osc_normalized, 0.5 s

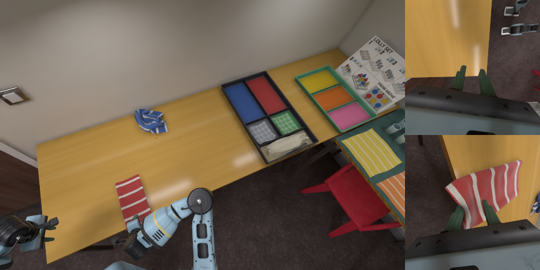R 453 -83 850, 55 -1 -83, 83 0 55, 44. L 523 214 1001, 0 0 -100, -97 26 0, 30. Base. Camera 257 -285 1943, 41 -22 -89, -41 -91 4

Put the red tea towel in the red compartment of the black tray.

[-0.016, 0.002, -0.020, 0.001, -0.009, 0.000, 0.55, 0.000, 0.000, 0.000, 0.000, 0.000, 0.000, 0.46, 0.000, 0.000, 0.000]
